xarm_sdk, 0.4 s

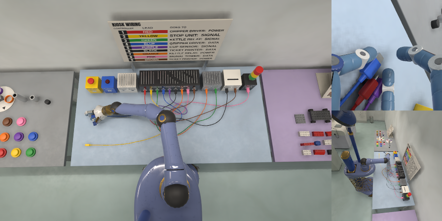R 500 516 30, 0 81 -59, 87 29 40, 30, tips 0 -24 147, 20 12 146, -17 13 146. Base. Camera 189 39 1264, 26 0 -97, -3 -100 0
arm.set_servo_cartesian([499.8, 515.5, 29.9, 145.5, -44.5, 134.5])
arm.set_gripper_position(178)
arm.move_thumb(0.0, -23.7, 146.6)
arm.move_index(20.4, 11.7, 146.2)
arm.move_middle(-17.2, 12.6, 145.7)
base.move(0.0, 0.0, 0.0)

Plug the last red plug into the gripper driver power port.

arm.set_servo_cartesian([481.3, 511.6, 28.1, 145.7, -44.6, 134.3])
arm.set_gripper_position(192)
arm.move_thumb(0.0, -23.9, 146.7)
arm.move_index(20.7, 11.9, 146.3)
arm.move_middle(-22.9, 11.8, 147.0)
base.move(0.1, 0.0, 0.0)
